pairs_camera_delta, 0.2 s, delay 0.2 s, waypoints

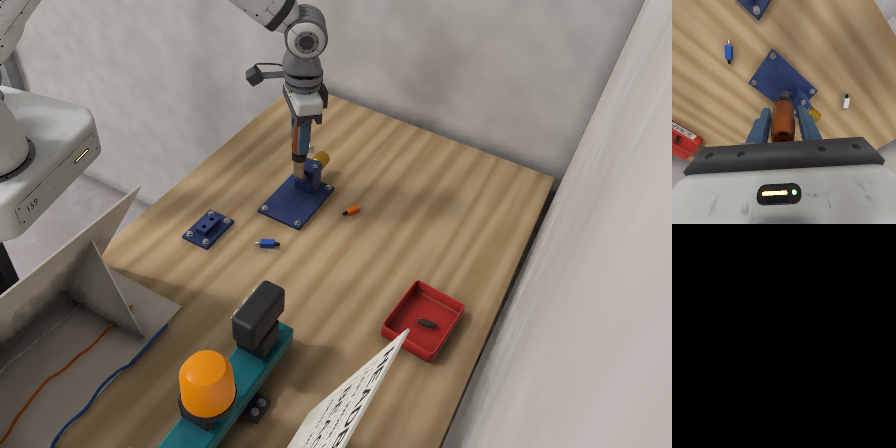R -69 -161 1145, -8 71 70, -29 -69 67, 37. Base. Camera 852, 8 -71 -70

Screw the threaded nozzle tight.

position x=-1 y=+0 z=-1 rotation rx=+5.0 ry=-41.1 rz=-40.7 | base forward=+0 left=+0 turn_left=+0.0
